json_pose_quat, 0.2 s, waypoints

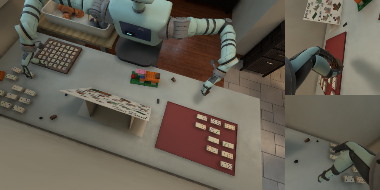R 534 -439 895, 13 29 -95, 92 -39 0, 81, tips 13 -10 103, 18 89 104, 3 90 105. L 324 502 863, 20 27 -94, -82 58 0, 27, tips 13 -19 104, 18 -58 105, 4 -59 105. Base. Camera 777 199 1597, -39 -6 -92, -30 95 6
{"right": {"position": [0.534, -0.439, 0.895], "rotation": [0.086, -0.824, -0.545, -0.133], "gripper": 0.081, "thumb": [0.013, -0.010, 0.103], "index": [0.018, 0.089, 0.104], "middle": [0.003, 0.090, 0.105]}, "left": {"position": [0.324, 0.502, 0.863], "rotation": [0.153, -0.453, 0.875, 0.077], "gripper": 0.027, "thumb": [0.013, -0.019, 0.104], "index": [0.018, -0.058, 0.105], "middle": [0.004, -0.059, 0.105]}, "base": [0.000, 0.000, 0.000]}

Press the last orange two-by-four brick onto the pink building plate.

{"right": {"position": [0.534, -0.439, 0.893], "rotation": [0.086, -0.824, -0.545, -0.132]}, "left": {"rotation": [0.153, -0.452, 0.875, 0.078], "gripper": 0.012, "thumb": [0.014, -0.035, 0.100], "index": [0.017, -0.046, 0.102], "middle": [0.004, -0.054, 0.103]}}
